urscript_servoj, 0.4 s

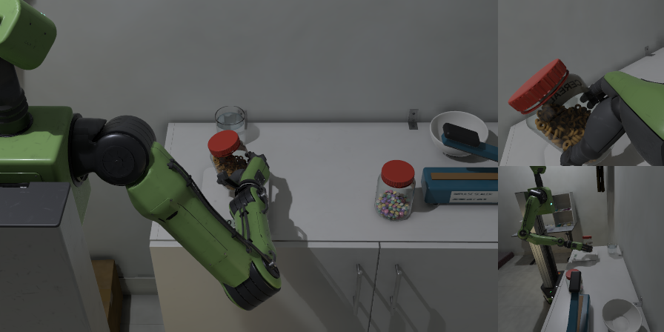R joints -23 39 101 -9 99, 465 -325 92, 63 54 -56, 72 -68 14, 83, tips 16 0 125, 21 99 126, 4 95 126, -13 96 121. Torso joints 780. Camera -877 -437 1401, 72 4 -69, 3 -100 -3
servoj([-0.3978, 0.6735, 1.7629, -0.1573, 1.7270])
rq_move(35)
set_thumb([0.016, 0.000, 0.125])
set_index([0.021, 0.099, 0.126])
set_middle([0.004, 0.095, 0.126])
set_ring([-0.013, 0.096, 0.121])
set_torso([0.780])

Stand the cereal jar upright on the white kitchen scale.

servoj([-0.4306, 0.6665, 1.7216, -0.0449, 1.9158])
rq_move(74)
set_thumb([0.017, 0.037, 0.122])
set_index([0.020, 0.082, 0.129])
set_middle([0.004, 0.086, 0.126])
set_ring([-0.013, 0.090, 0.122])
